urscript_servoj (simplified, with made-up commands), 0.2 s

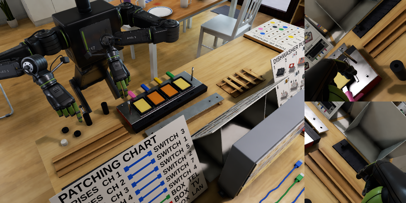R joints 97 85 -82 132 77 -72 40, 400 -306 152, 0 0 -100, 99 17 0, 59, tips 15 -3 124, 15 98 125, 6 43 74, -10 40 66, -21 39 59. L joints 91 9 -88 125 55 -100 102, 347 -60 97, 0 0 -100, -98 19 0, 88, tips 15 5 124, 24 -98 125, 6 -99 125, -10 -40 66, -21 -39 59. Torso joints 405. Base. Camera 1049 -388 767, -57 42 -71, 63 78 -5
right: servoj([1.6971, 1.4814, -1.4352, 2.2954, 1.3493, -1.2491, 0.6926])
right: rq_move(98)
right: set_thumb([0.015, -0.003, 0.124])
right: set_index([0.015, 0.098, 0.125])
right: set_middle([0.006, 0.043, 0.074])
right: set_ring([-0.010, 0.040, 0.066])
right: set_little([-0.021, 0.039, 0.059])
left: servoj([1.5836, 0.1577, -1.5410, 2.1899, 0.9676, -1.7455, 1.7742])
left: rq_move(21)
left: set_thumb([0.015, 0.005, 0.124])
left: set_index([0.024, -0.098, 0.125])
left: set_middle([0.006, -0.099, 0.125])
left: set_ring([-0.010, -0.040, 0.066])
left: set_little([-0.021, -0.039, 0.059])
set_torso([0.405])
set_base([0.000, 0.000, 0.0000])

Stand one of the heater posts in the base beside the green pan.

right: servoj([1.7039, 1.4723, -1.4298, 2.3108, 1.3459, -1.2629, 0.7122])
right: rq_move(99)
right: set_index([0.015, 0.097, 0.125])
right: set_little([-0.022, 0.039, 0.059])
left: servoj([1.5842, 0.1721, -1.5383, 2.2113, 0.9675, -1.7497, 1.7812])
left: set_index([0.024, -0.098, 0.126])
left: set_middle([0.006, -0.098, 0.125])
left: set_little([-0.022, -0.039, 0.059])
set_base([0.011, -0.037, -0.0848])
